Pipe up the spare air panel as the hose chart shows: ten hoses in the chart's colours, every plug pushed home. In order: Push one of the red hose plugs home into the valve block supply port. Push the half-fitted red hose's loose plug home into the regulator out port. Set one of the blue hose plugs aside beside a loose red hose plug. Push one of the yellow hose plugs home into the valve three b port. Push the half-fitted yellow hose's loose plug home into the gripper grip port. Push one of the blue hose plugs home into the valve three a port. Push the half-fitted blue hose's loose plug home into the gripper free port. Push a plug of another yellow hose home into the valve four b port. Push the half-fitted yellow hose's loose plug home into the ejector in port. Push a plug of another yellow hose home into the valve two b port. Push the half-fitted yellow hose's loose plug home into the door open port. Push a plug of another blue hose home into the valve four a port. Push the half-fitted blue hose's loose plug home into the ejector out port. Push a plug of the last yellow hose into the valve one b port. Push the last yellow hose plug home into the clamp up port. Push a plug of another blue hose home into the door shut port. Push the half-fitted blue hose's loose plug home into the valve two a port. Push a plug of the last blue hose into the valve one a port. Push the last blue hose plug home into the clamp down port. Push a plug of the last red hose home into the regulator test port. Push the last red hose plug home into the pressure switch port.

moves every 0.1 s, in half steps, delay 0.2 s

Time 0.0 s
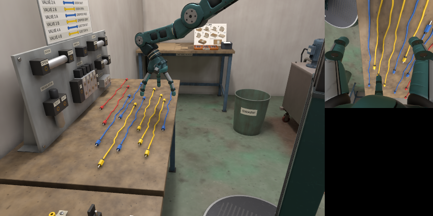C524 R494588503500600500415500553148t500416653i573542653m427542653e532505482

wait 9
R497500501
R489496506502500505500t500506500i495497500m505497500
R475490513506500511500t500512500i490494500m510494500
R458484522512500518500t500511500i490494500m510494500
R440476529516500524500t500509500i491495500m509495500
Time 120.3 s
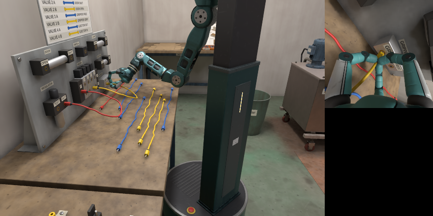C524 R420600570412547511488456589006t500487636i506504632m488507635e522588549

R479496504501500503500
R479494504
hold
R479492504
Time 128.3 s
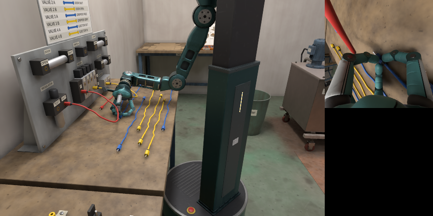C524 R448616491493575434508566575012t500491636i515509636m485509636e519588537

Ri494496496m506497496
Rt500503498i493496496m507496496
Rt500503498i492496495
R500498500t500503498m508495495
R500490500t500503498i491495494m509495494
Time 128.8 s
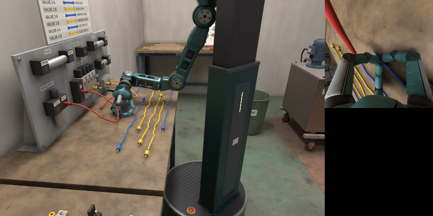C524 R448616491493575434508566575010t500493634i514508636m485508636e519588537

R500480500t500503499
R500472500
R500470500
R500472500
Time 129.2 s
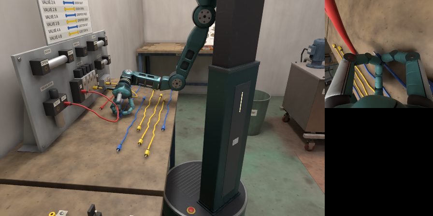C524 R448613491493575434508566575009t500495633i514508637m486508636e519588537

R500480500i491495493
hold
hold
hold
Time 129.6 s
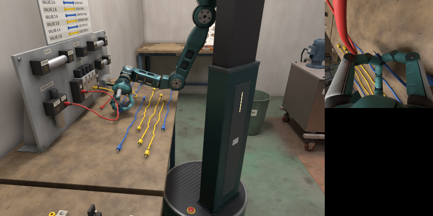C524 R448608491493575435508566575009t500495633i514508637m485508637e519588537

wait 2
R500494500t500503499i489494492m511494493
R502490501498502499500m511494492
R509490499497506501500
R518494499496510500500
R531502498493518501500
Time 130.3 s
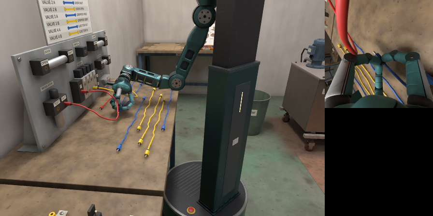C524 R448607491492575434508566574008t500496633i514508637m486508637e519588537

R541506495490522502500
R541502489485524509500
R536494482481524514500
R531486478479524515500
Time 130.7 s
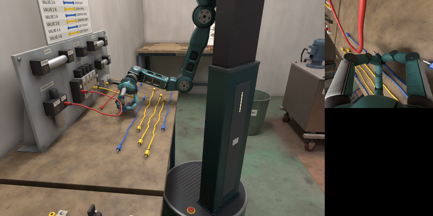C524 R454607491483571432516570570008t500496633i514508637m486508637e531591536

R523480481479524515500
R520478489479526515500
R519478495480526516500
R518482503482530512500
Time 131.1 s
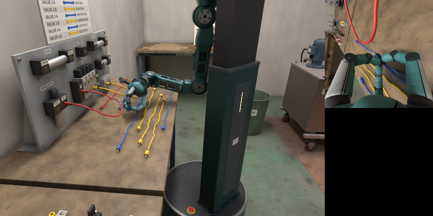C524 R460604487463558427520581555008t500496633i514508637m486508637e550593535

R517484511484532508500
R511490520489534506500
R506496526494536504500
R500502530498536499500
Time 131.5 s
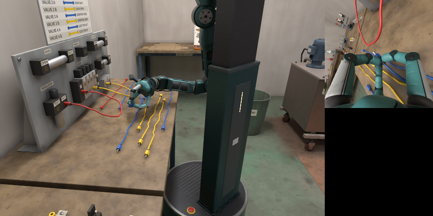C524 R463599487443544431523589538008t500496633i514508637m486508637e566592535

R492506534502536496500
R488508534506534496500
R482510534510534496500
R476506531514534497500
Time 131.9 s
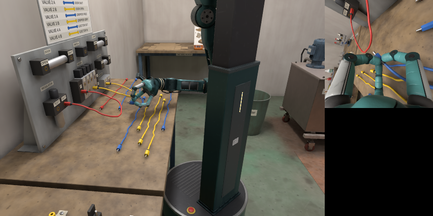C524 R463599494426543448532590529008t500496632i514508637m486508637e576589538

R471500527516534498500
R465488522515534500500
R460478522514534502500
R461472525514534504500
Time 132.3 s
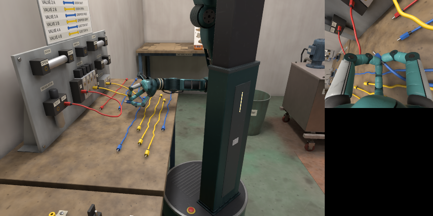C524 R458601502417549472541586529008t500496632i514508637m486508637e575589543

R461468525512534503500
R460466529513534501500
R456466532513534499500
R454466533513530495500
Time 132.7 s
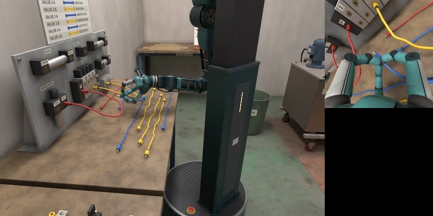C524 R449595508413549499547584526008t500496632i514508637m486508637e565591543

R451468534514526488500
R449466533516520487500
R446466530518514488500
R445466527518510488500i488493491m512494492
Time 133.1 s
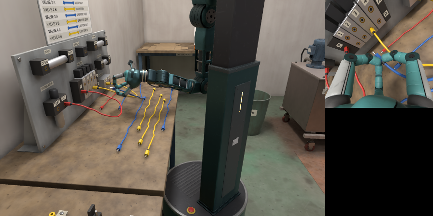C524 R439588515417551523556580523008t500497632i514508637m486508637e552593536

R445468523516506487500
R445476518513502490500
R448484515509500493500
R462494512506500496500
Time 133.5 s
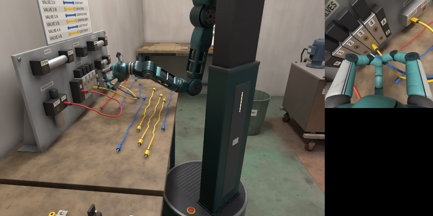C524 R427581521425555537565571528005t500499629i513508637m486508637e536592529

R475500507
hold
R498500499
hold
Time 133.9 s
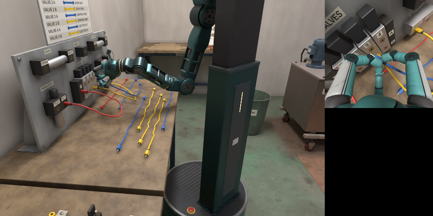C524 R418580524427556539568567531005t500500629i513508637m486508637e527590527

hold
R509502499
R519504497
R534508492500500504500
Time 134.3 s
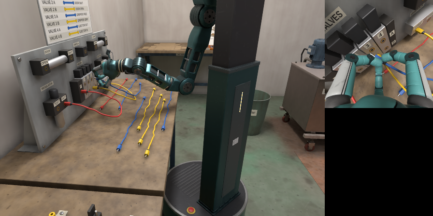C524 R418580524427555539567567531005t500500629i513508637m486508637e527590527

R545516486499500508500
R552522478497496512500
R554528475496492516500
R544526473496486520500
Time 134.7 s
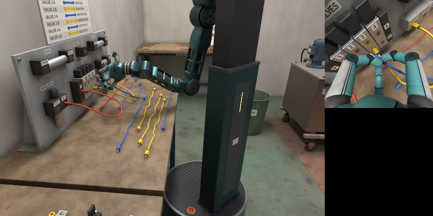C524 R426582522424553538564570531005t500500629i513508637m486508637e534592528

R531520472496480520500
R520516474497472518500
R509512478498468514500
R505510483500466511500
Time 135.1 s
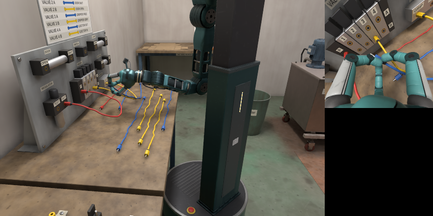C524 R434587515413542527549579536005t500500629i513508637m486508637e549593534

R506510485501466509500i489494491
R508514490500466506500
R510516491498464504500
R514516493500464500500
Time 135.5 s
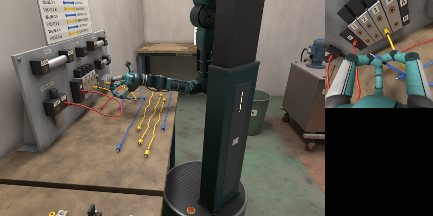C524 R436589511406535503533583546005t500500629i513508637m486508637e557593537

R518518492499464497500
R522520488497464497500
R525520482498464495500
R524522480499464491500
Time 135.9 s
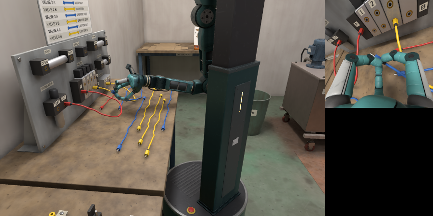C524 R439593508409535478519583552005t500500629i513508637m486508637e561593536

R522522479500464489500
R519522475499464487500
R517524475500464485500
R512522477502466484500
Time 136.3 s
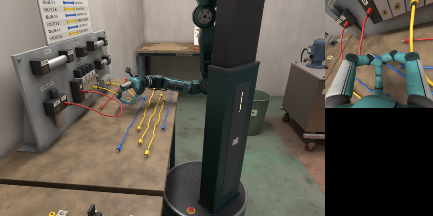C524 R445598503421540455510583556005t500500629i513508637m486508637e559593534

R507520477503466482500
R504518476504468480500
R500516478505470478500
R496512479507470477500
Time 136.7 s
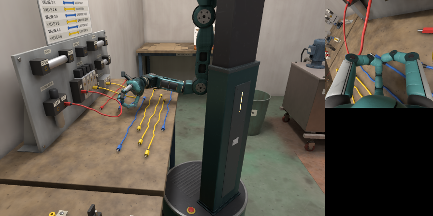C524 R448603497441550437506581559005t500499629i513508637m486508637e550593535

R491510479507472477500
R492510484510474476500
R495512487513474475500
R495514491512478477500
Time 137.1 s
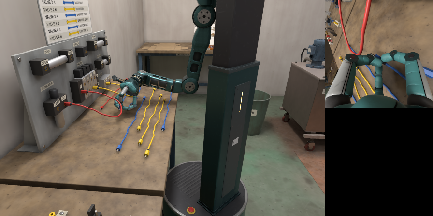C524 R448606493465562430506576564005t500499629i513508637m486508637e536592536

R495518496511482479500
R498524499510486482500
R500528500507490488500
R500526500505494493500
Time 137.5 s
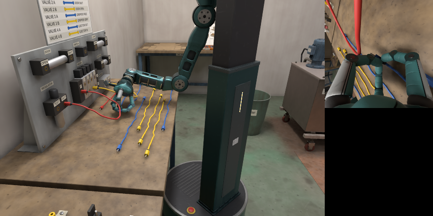C524 R447610491487572432508569572005t500499629i513508637m486508637e523589537

R502522501
R502514501
hold
hold
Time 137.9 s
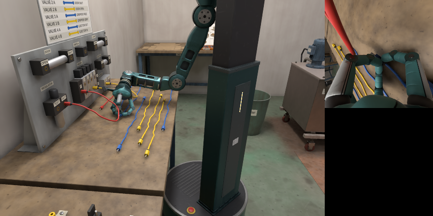C524 R448616491493575434508566574005t500499630i513508637m486508638e519588537

hold
Rt500499503i490494492m510494492
Rt500490505i497498495m503498495
Rt500481507i505503498m496502498
Rt500481505i508504499m493504499
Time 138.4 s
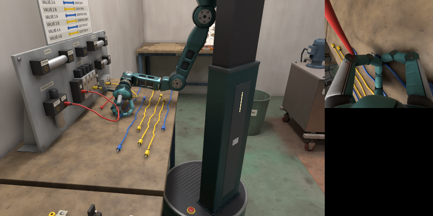C524 R448616491493575434508566574006t500498630i513508638m486508638e519588537

Rt500483503i508505501m492505501
Rt500488501i505503501m495503501
Rt500492501m497502501
hold
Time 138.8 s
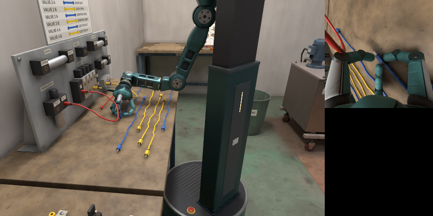C524 R448616491493575434508566574027t500478636i519511636m481511636e519588537

hold
Rt500500499
Rt500502499
Rt500503500m498501501
Rt500503500
Rt500503500
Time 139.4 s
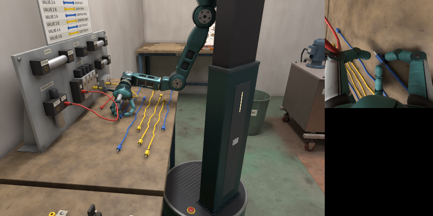C524 R448616491493575434508566574035t500471636i521512636m479512636e519588537

Rm498501501
Rt500502500
hold
Rm498501501
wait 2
R499500502500506500500m497501501
R497500501500512500500
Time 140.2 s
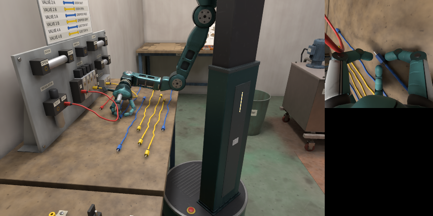C524 R448616491493575434508566574032t500476636i521512636m479512636e519588537

R499504502
R500508500498504499500
hold
hold
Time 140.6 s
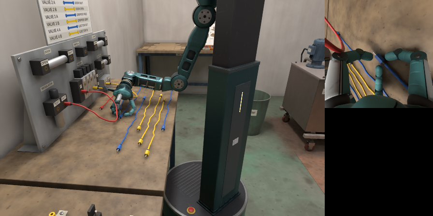C524 R448616492489575435512566574032t500476636i521512636m478512637e521589537

Rt500503500i498499500m501499500
R501508498500500500500t500505500i496498500m504498500
hold
Rt500504500i496498500m504498500
Rt500503500i496498500m504498500
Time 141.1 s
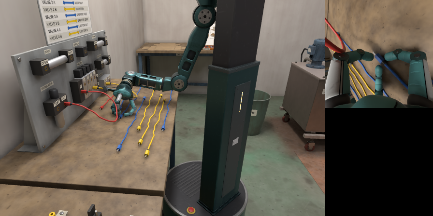C524 R448616492489575435512566574029t500479636i520511636m479512636e522589537

Rt500503500i496498500m504498500
R498506499t500503500i496498500
Rt500504500i496498501m503498501
Rt500504500i496498500m503498500
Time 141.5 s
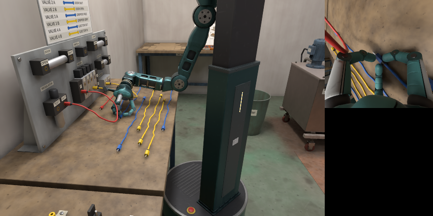C524 R448616492489575435512566574019t500483636i515509636m484509636e522589537

Rt500504500i501500500m499500500
Rt500504500
Rt500504500
Rt500504500
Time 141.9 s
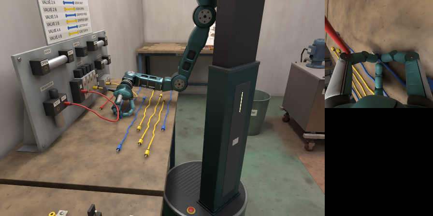C524 R448616492489575435513566574013t500488636i513508637m485509637e522589537

Rt500499500i499500500
Rt500502498i496498497m504498498
Rt500503498i495497497m505497498
Rt500503498i494497497m505497497
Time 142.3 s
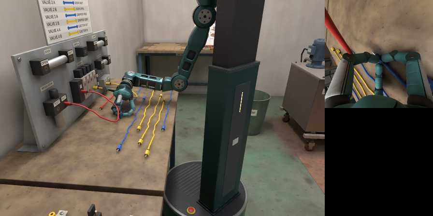C524 R448616492489575435513566574012t500491636i514508636m485509636e522589537

Rt500503498i494496496m506497497
Rt500503498i493496495m507496496
Rt500503498i492496495m507496495
R499504497t500503498i492495494m508495495
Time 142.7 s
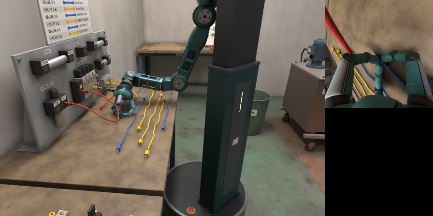C524 R448616492489575435513566574010t500493635i514508637m485509636e522589537

R499496497t500504498i491495494m509495494
R499486497
R498476499
R500470500i490494493
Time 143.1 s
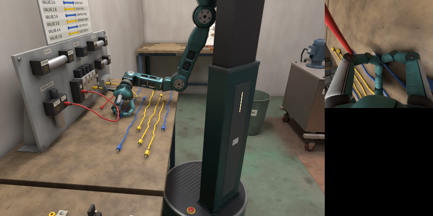C524 R448616491489575435513566574009t500495633i513508637m485509636e522589537

R502470501
R500476500
R497486501
hold
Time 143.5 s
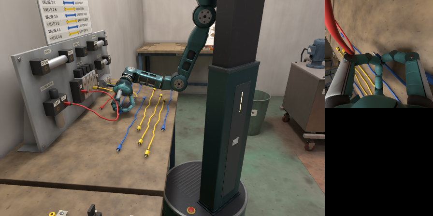C524 R448610491489575435512566574008t500496633i513508637m485509637e521589537

hold
hold
hold
R500500500
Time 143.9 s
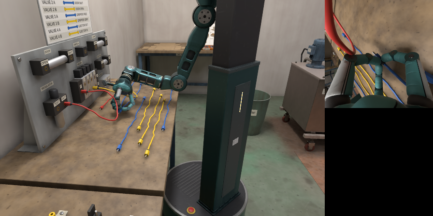C524 R448609491489575435512566574008t500496632i513508637m485509637e521589537

hold
R500498500t500502500i489494492m511494493
R500492500499500502500
R499488502498504506500
R498488504494506510500t500503499
R500490504491510516500
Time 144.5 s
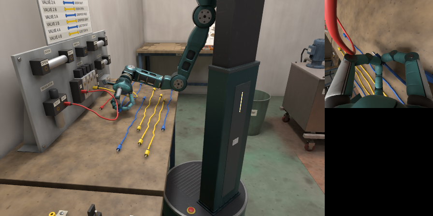C524 R448607491488574434512567574008t500496633i513508638m485509637e521589537

R501490507491514522500
R502490512489516526500
R502492516488520528500i488493491m512493491
R503490519491522527500
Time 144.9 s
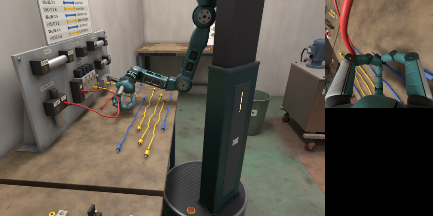C524 R447605493472567432508573568006t500498631i513508638m485509637e528591537

R504488521493522527500
R502488522494524526500
R500486522494528524500
R496484520495530522500
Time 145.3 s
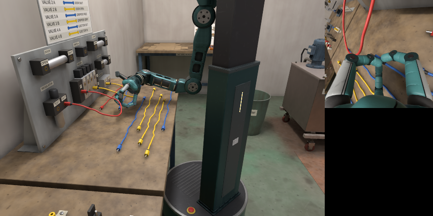C524 R447602497448554434503578562005t500500630i513507638m485509637e540593536

R492484520496530520500
R490484520498532516500
R488484519499534513500
R485484520500534511500
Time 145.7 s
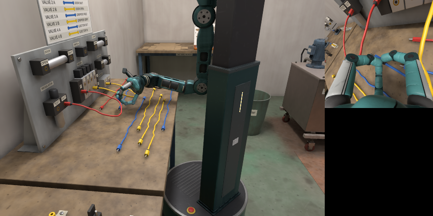C524 R445598502427543447504581559005t500500630i513507638m485509637e552593534

R483486519501536509500
R485490515501536507500
R488492514502536505500
R490492513502536501500
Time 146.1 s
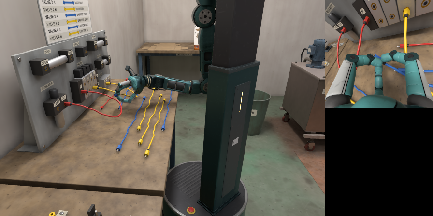C524 R441595507413537468514581557005t500500630i513507638m485509637e559593534

R492492514500534500500
R494492515500534500500
R497488518500536500500
R494482524500536500500
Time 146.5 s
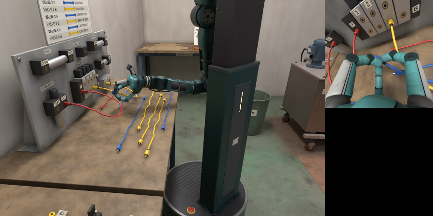C524 R439593511407536492527581552005t500500630i513507638m485509637e562592537

R494480526501536498500
R491480527500536496500
R488480528500536494500
R478472528499534491500
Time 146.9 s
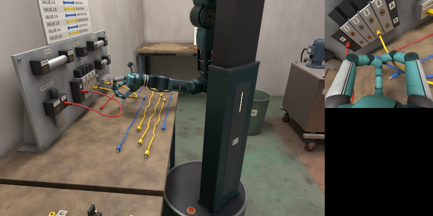C524 R438590516409537517541580543005t500500629i513507638m485509637e559593538

R464464524499530487500
R454462518501524483500
R447464513501518481500
R447474508502510484500
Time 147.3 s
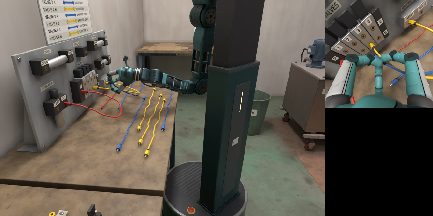C524 R432583522419544538556577531005t500500629i513507638m485509637e547593534

R450486505503504488500
R462496504500502494500
R473502502
R486504503
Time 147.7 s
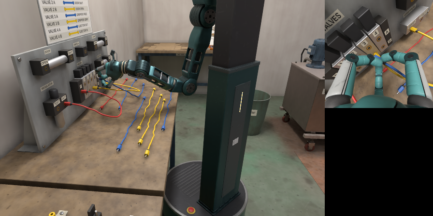C524 R421579524427552544566569528005t500500629i513507638m485509637e531591527

R495500502500500500500
hold
hold
R500500500
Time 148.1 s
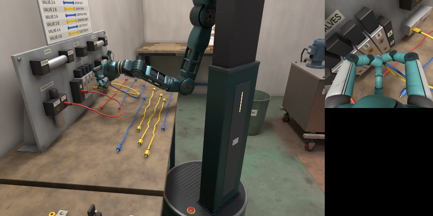C524 R418580524427553544567569528005t500500629i513507638m485509637e527590526

hold
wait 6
R507502499
R517502496
R528506494498498504500
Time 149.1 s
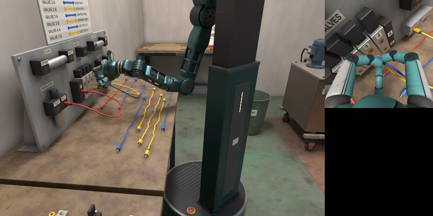C524 R418580524427553544567569528005t500500629i513507638m485509637e527590526

R537510494497496507500
R544518488495494511500
R546522482493490517500
R543524479492482518500
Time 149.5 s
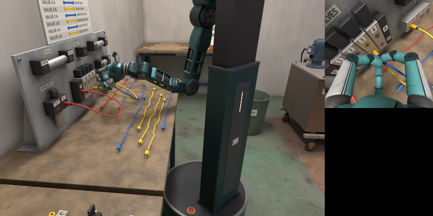C524 R425581523425551542564572528005t500500629i513507638m485509637e533592528

R538524477493476517500
R526520478496472516500
R517514481498468514500
R511512483500466511500
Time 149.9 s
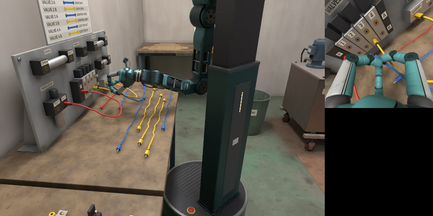C524 R434586517414542527550581532005t500500629i512507638m485508637e548593534

R509512484501464507500
R510512487502464505500
R513514490503466503500
R517518490504466502500
